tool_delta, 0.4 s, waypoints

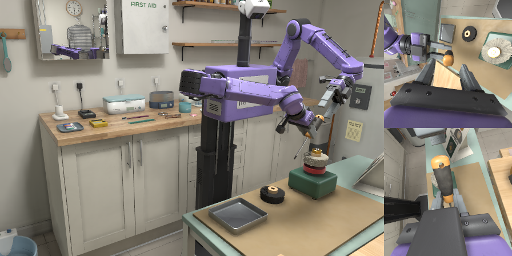R 461 349 1133, 58 71 39, 56 0 -83, 27. L 531 268 1179, -58 71 -40, 58 71 40, 60. Base. Camera 657, 1 29 96, 100 -2 0

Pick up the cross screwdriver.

R500500500500500500473 L500500507500500500497 B500500500
